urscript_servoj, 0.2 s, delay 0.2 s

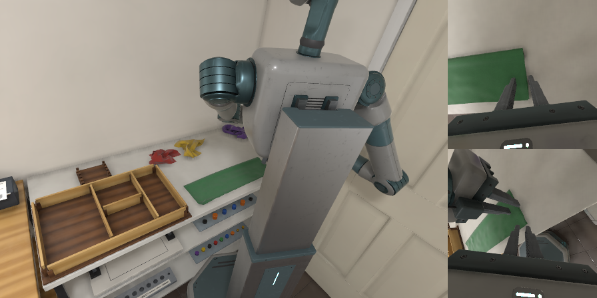R joints -19 36 -5 119 55 -65 -144, 387 -256 60, 30 51 -81, -25 -77 -58, 16. L joints 53 -15 -96 60 57 -81 -75, 466 -196 21, -4 8 -100, 42 -90 -9, 33. Torso joints 919. Base. Camera -587 392 855, 79 -24 -56, -21 -97 12
servoj([-0.3385, 0.6266, -0.0927, 2.0802, 0.9673, -1.1272, -2.5140]) # right
rq_move(223) # right
servoj([0.9229, -0.2559, -1.6729, 1.0402, 1.0035, -1.4172, -1.3108]) # left
rq_move(189) # left
set_torso([0.919])
set_base([0.000, 0.000, 0.0000])

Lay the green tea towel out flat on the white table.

servoj([0.8939, -0.2715, -1.6844, 0.9745, 0.9883, -1.3756, -1.3421]) # left
set_base([0.000, 0.000, 0.0001])
